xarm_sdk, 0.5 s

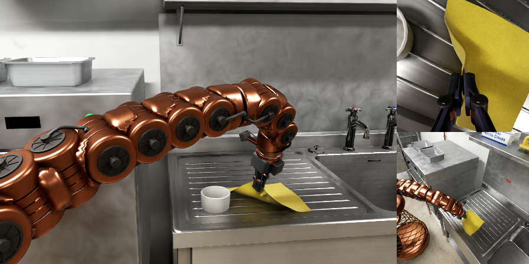R 550 -575 67, 44 3 -90, 48 -85 21, 3. Camera -333 -302 481, 96 -11 -27, -11 -99 0
arm.set_servo_cartesian([550.4, -574.9, 67.3, 166.8, -22.9, 34.9])
arm.set_gripper_position(23)

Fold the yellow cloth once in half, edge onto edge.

arm.set_servo_cartesian([562.2, -613.6, 79.6, 168.5, -31.8, 16.5])
arm.set_gripper_position(45)
